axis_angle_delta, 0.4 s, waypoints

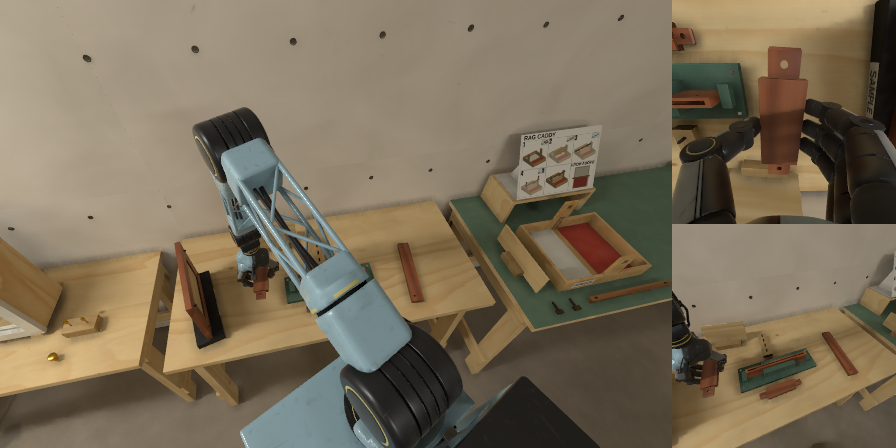R 724 5 130, 4 -1 -100, 46 89 1, 50, tips 0 -41 175, 30 32 178, 0 32 178, -30 32 178. Camera 4 157 1179, 54 -39 -74, -59 -81 0

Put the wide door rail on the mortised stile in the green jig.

position: -1.9 -3.5 4.6; rotation: 0.04 -0.24 -0.97 27.6; gripper: 3.5; thumb: 0.0 2.1 -0.6; index: 0.0 -1.2 -0.3; middle: 0.0 -1.2 -0.3; ring: 0.0 -1.1 -0.3
